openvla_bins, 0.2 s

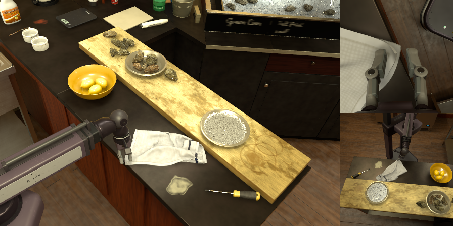R -183 194 1335, 7 87 48, -91 25 -32, 25. Camera 1093, 6 -69 -72

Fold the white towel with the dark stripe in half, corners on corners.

127 127 127 123 131 128 96
